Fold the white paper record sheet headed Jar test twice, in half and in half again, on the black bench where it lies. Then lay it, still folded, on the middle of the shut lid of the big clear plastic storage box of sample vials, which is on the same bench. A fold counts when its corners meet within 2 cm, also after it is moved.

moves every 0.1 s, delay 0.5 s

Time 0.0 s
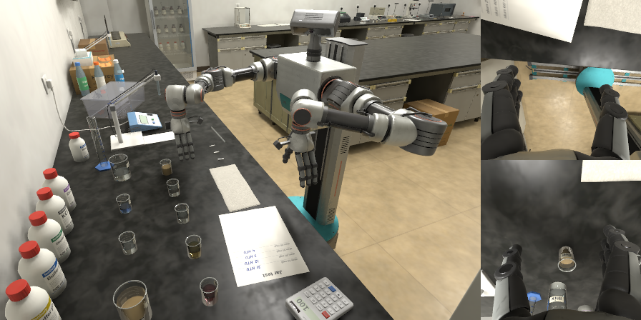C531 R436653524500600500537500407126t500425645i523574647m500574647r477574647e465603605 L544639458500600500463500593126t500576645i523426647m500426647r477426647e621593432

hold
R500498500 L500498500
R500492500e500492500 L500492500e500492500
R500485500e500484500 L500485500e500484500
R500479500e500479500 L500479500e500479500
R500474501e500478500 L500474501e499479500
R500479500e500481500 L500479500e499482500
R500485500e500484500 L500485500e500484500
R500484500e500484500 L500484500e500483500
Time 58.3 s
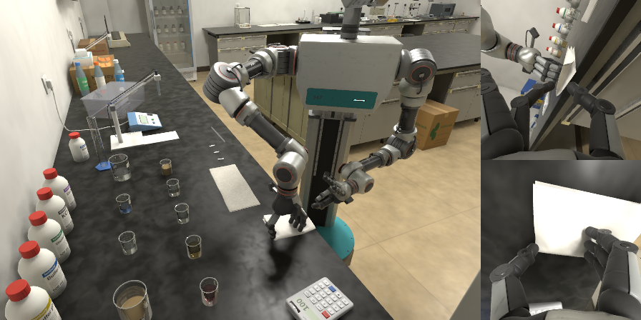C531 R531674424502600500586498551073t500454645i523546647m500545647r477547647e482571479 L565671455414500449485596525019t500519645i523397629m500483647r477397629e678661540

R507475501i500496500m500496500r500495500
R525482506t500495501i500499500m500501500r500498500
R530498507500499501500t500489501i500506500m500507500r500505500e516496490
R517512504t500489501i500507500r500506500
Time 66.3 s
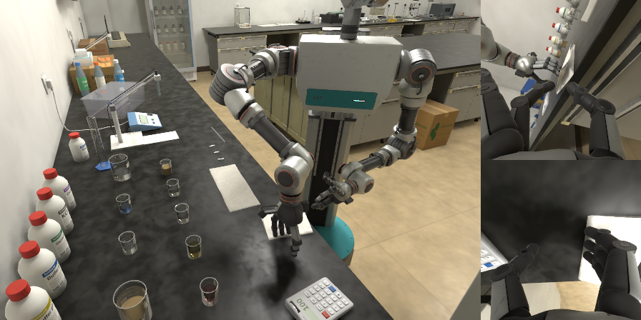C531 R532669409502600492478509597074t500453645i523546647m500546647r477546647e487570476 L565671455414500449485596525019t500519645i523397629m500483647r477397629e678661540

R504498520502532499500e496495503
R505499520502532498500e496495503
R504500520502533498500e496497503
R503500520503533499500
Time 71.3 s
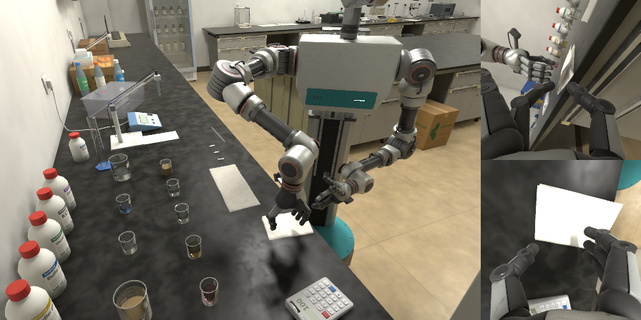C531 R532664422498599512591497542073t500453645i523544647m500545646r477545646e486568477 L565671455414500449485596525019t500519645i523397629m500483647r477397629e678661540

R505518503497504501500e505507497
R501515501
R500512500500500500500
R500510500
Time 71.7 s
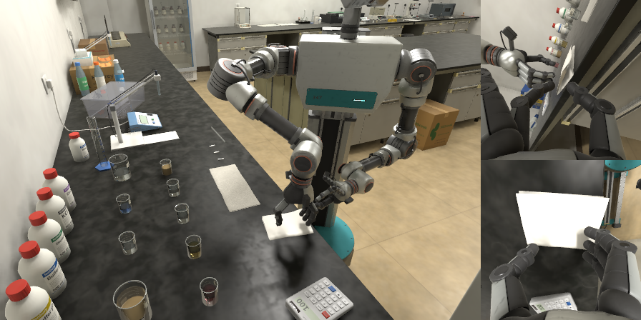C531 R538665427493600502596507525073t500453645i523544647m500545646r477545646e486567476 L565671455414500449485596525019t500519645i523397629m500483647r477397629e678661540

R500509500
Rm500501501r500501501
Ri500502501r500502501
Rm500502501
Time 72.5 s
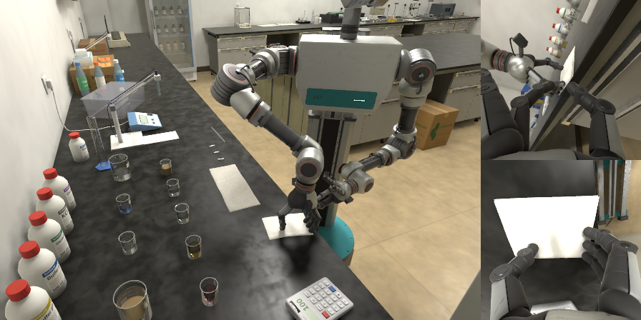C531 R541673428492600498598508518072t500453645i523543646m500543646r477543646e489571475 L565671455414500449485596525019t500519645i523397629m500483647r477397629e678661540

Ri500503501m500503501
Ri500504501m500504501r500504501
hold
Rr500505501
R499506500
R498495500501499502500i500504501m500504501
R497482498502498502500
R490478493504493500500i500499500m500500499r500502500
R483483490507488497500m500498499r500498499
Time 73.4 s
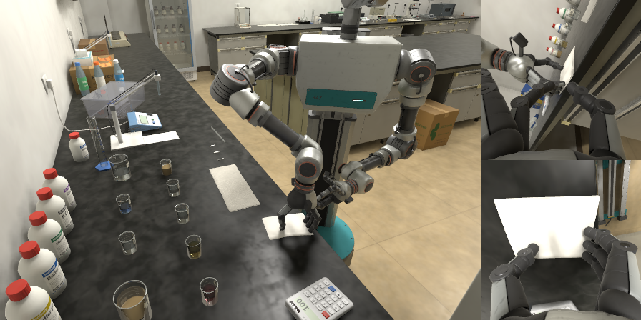C531 R541673428493600498598508518072t500454645i523544646m500544647r477544647e488571475 L565671455414500449485596525019t500519645i523397629m500483647r477397629e678661540

R480491487509486495500r500497499
R480498487509486495500i500498499
R488500492506491497500m500499500
hold
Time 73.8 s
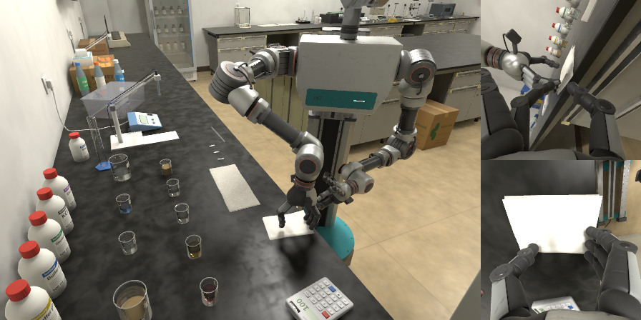C531 R540668427492600500597508522076t500454645i523547647m500547648r477548648e488569475 L565671455414500449485596525019t500519645i523397629m500483647r477397629e678662540

R500500500
hold
R501501499499498500500
R507500495498485500500e506497497
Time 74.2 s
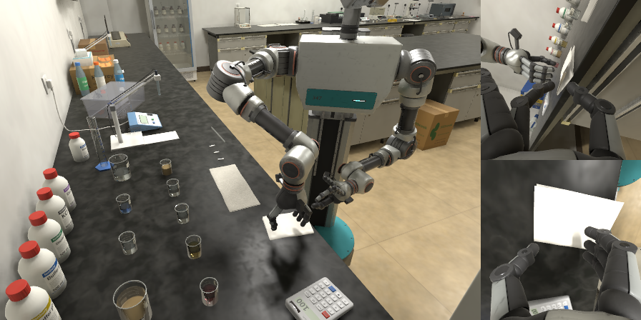C531 R532665422498599511591497541074t500454645i523545647m500545647r477545647e486568477 L565671455414500449485596525019t500519645i523397629m500483647r477397629e678661540

R513499492496471499500e509496495
R516499490495465499500
R516499490495465499500
R515500490495465498500
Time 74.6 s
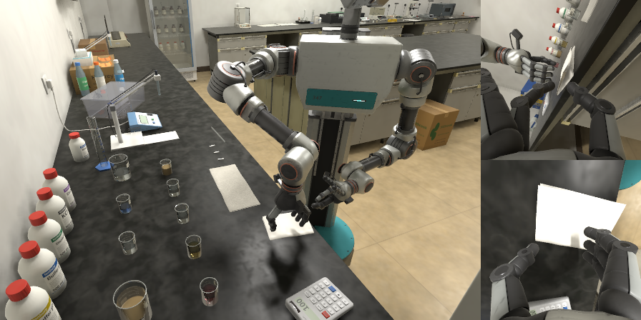C531 R532665422498599512591497542073t500454645i523544646m500545647r477545647e486569476 L565671455414500449485596525019t500519645i523397629m500483647r477397629e678661540

R515500490495464498500e506499497
R515499490495464499500
R515500490495465499500
R514507491495468498500
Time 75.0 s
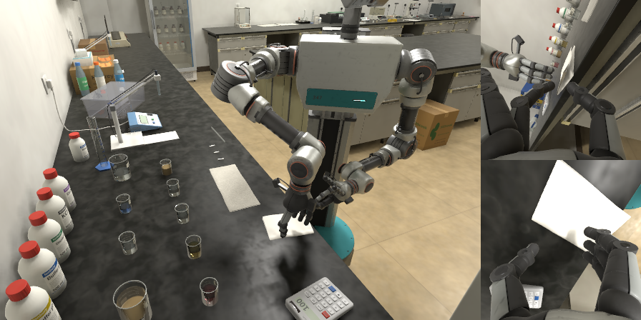C531 R538665418495600504560500580073t500454645i523544646m500545647r477545647e490569474 L565671455414500449485596525019t500519645i523397629m500483647r477397629e678661540

R511513492496473498500
R506509495497484499500
R502503499
hold
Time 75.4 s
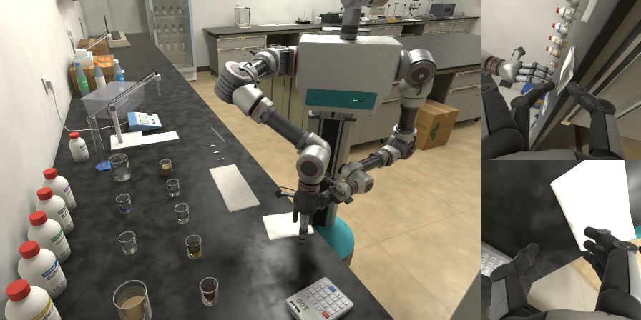C531 R544664414498600495515505599073t500454645i523544646m500545647r477545647e492569473 L565671455414500449485596525019t500519645i523397629m500483647r477397629e678662540

R500500500500500500500
hold
hold
R500506499
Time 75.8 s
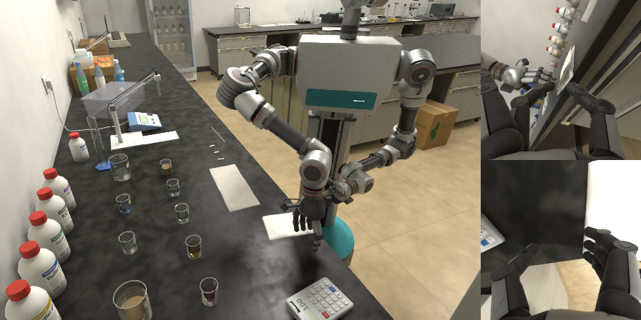C531 R548668411502600490483510598073t500454645i523544646m500545647r477545647e493573472 L565671455414500449485596525019t500519645i523397629m500483647r477397629e678662540

R500511499
R500512500e504506498
R500511500e503505499
R500510500e503504499
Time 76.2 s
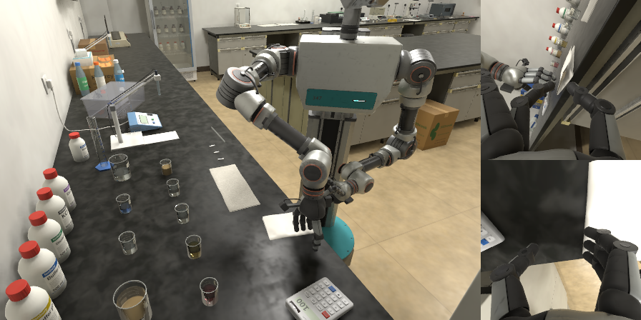C531 R548668411502599490483510598073t500454645i523544646m500545647r477545647e493573472 L565671455414500449485596525019t500519645i523397629m500483647r477397629e678662540

R500510500
R500510500
Ri500501501
Rr500500501
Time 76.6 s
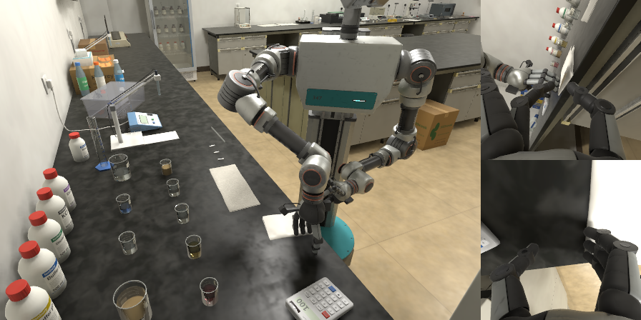C531 R548672411502600490483510598073t500454645i523544646m500545647r477545647e494575472 L565671455414500449485596525019t500519645i523397629m500483647r477397629e678661540

hold
Ri500502501m500500501
hold
hold
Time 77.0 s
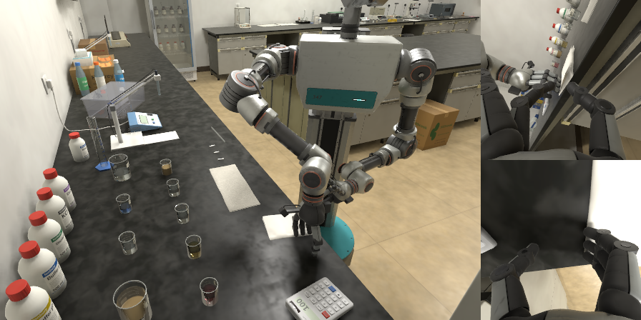C531 R548673411502600491482509598073t500454645i523544646m500544646r477544646e495575471 L565671455414500449485596525019t500519645i523397629m500483647r477397629e678661540

R498498499i500503501
R496489499r500500501
R488486497i500501500r500501501
R481487498i500499500
R477493498r500500499
R477497497r500500499
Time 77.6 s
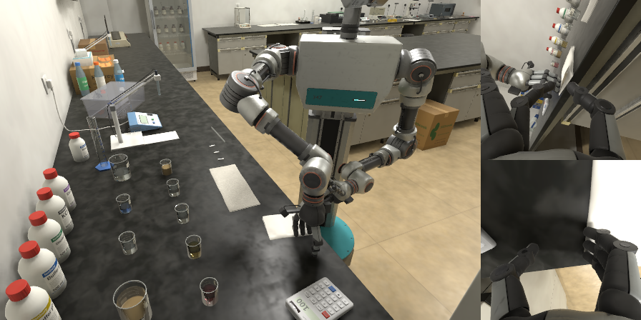C531 R548673411501600492482508598073t500454645i523544646m500544646r477544646e496575471 L565671455414500449485596525019t500519645i523397629m500483647r477397629e678661540

R486499497
R495500499
R500500500
hold
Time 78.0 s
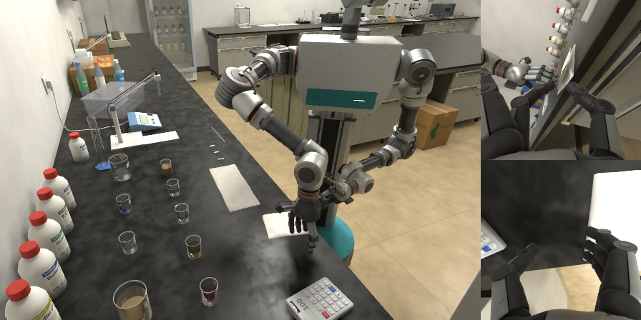C531 R543668410502600490483510598073t500454645i523546647m500545647r477545647e491572473 L565671455414500449485596525019t500519645i523397629m500483647r477397629e678661540

hold
hold
R501507504500503500500 Lt500505500m500494500
R502513508500505500500 L501500499499501500500t500508500m500491500
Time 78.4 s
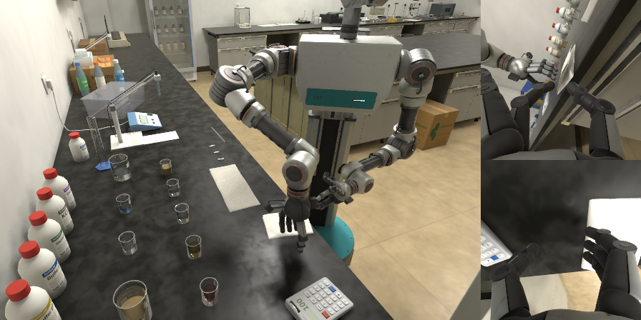C531 R536668409502599490483510598073t500454645i523545647m500545647r477545646e487572476 L565671455414500449485596525019t500519645i523397629m500483647r477397629e678661540

R501514506e502504499 L506503491496505499500t500508500m500492500
R500512502 L512506481493509497500
R501509499 L516507476492511496500
R502506500 L517507476491511496500
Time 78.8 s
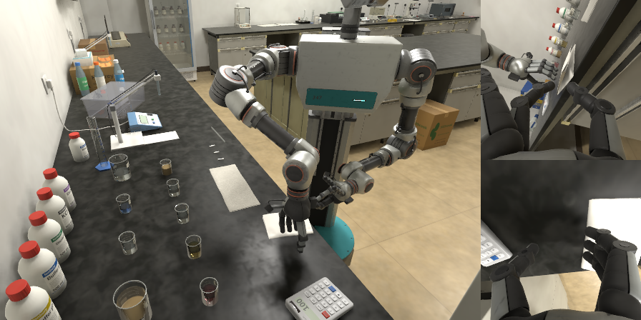C531 R536668409502599490483510598073t500454645i523545647m500545647r477545646e487572475 L565671455414500449485596525019t500519645i523397629m500483647r477397629e678661540

R508505503500499500500i500499500 L516506476491511497500
R515505506499498499500 L515506475491511497500
R519505507499497499500r500500501 L515507475491511496500
R521505507499497500500 L515506478492510496500
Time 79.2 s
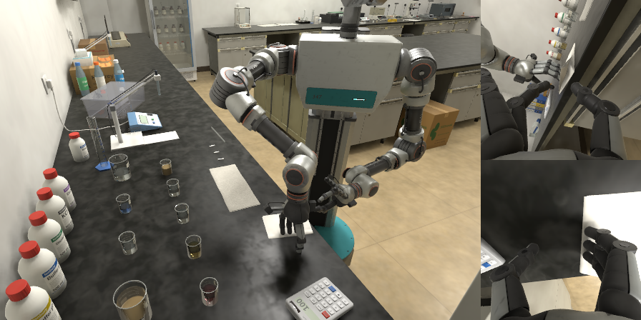C531 R537673411501599490487510599073t500454645i523545647m500545647r477545646e488574475 L567672451411499455489597520034t500526645i523397629m500475647r477397629e685660529

R521505507499497500500m500501500 L510504486495507498500
R519505507499498499500
R512505505499499499500i500501500
R504502502m500502500
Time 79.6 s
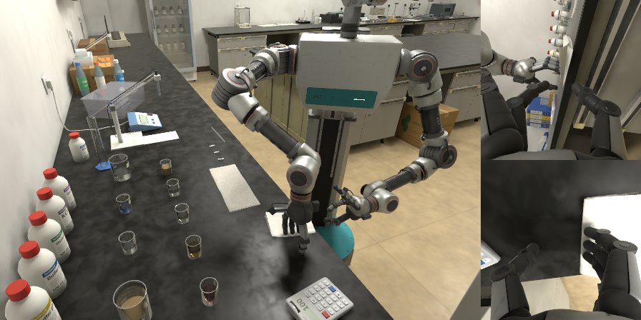C531 R540673413501600491485509598072t500454645i523544647m500544646r477545646e489574474 L574675441404498471496600508036t500527645i523397629m500474647r477397629e698653503

R500488501
R498472501e491480503
R490468506e485475508
R481473512m500500501
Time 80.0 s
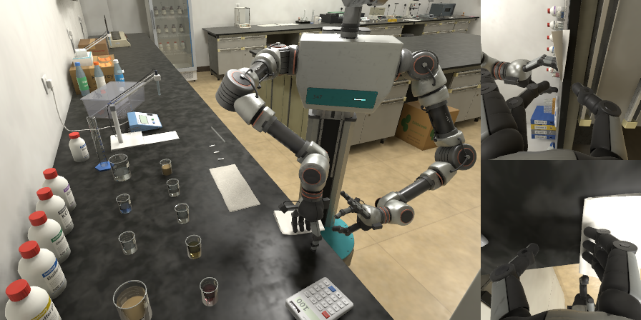C531 R549673415501600491481509598072t500454645i523544646m500544646r477544646e493575473 L578677435402499481499600500036t500527645i523397629m500474647r477397629e701646489

R476477515
R477479513m500499500
R486488508
hold
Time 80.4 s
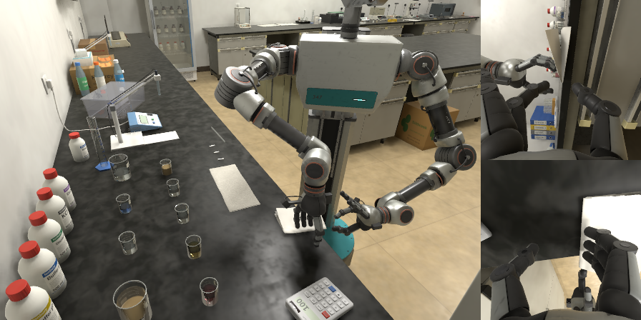C531 R550667416502600491481510598073t500454645i523545647m500545646r477545647e491571473 L578677435402499481499600500036t500527645i523397629m500474647r477397629e701647489

R500500500
hold
R499501499 L498500499
R494505494 L485501495
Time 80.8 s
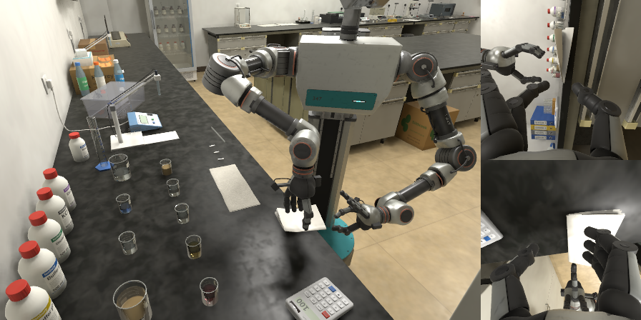C531 R540656422502599490481510598074t500454645i523545647m500545647r477545647e481563480 L578677435402499481499600500036t500527645i523397629m500474647r477397629e702648489

R489511487 L470502490
R486514484 L469502490
R485514484 L477501493
R486513484 L488500497
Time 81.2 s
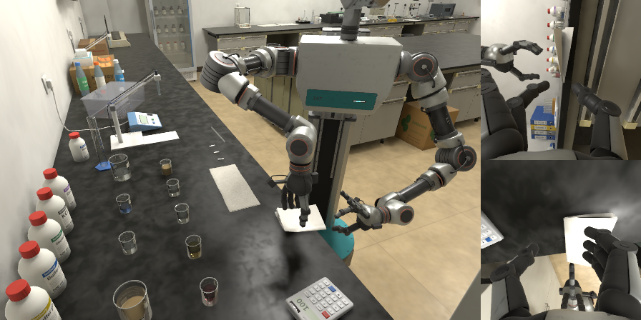C531 R539655422502600490481510598073t500454645i523545647m500544647r477545647e480562481 L578677435402499481499600500036t500527645i523397629m500474647r477397629e702648489

R487512485e504506497 L496500500
R491508491e503502498
R497503497e501502499
hold
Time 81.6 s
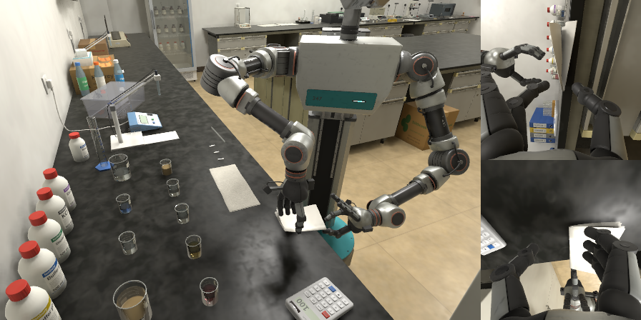C531 R535659418502600491481509598073t500454645i523545647m500544647r477545647e480565480 L568677432402499481499600500036t500527645i523397629m500474647r477397629e693650486

hold
hold
hold
hold
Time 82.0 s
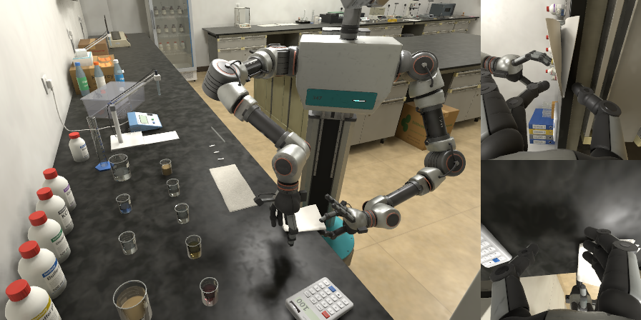C531 R530664412502600491481510598073t500454645i523545647m500544647r477545647e482568479 L565678431402499481499600500036t500527645i523397629m500474647r477397629e690651485

R501500500 L501499500
hold
hold
hold
